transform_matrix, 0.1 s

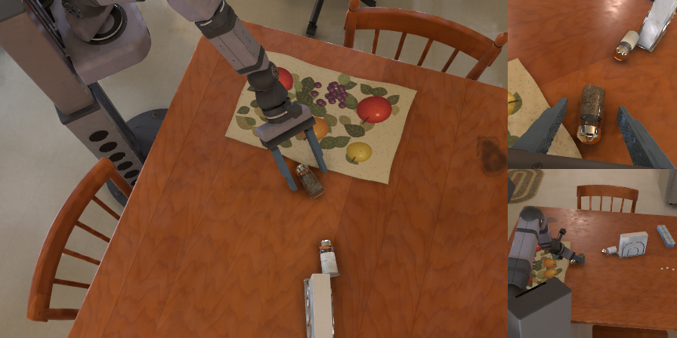R 353 -544 34, 5 -74 -67, -100 -8 0, 77. Camera 115 -861 1166, 11 33 -94, 90 -44 -5
matrix: 0.052 -0.997 0.055 0.353 -0.667 -0.076 -0.741 -0.544 0.743 0.002 -0.669 0.034; gripper: 0.077

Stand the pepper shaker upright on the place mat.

matrix: 0.052 -0.997 0.057 0.353 -0.666 -0.078 -0.742 -0.552 0.744 0.000 -0.668 0.023
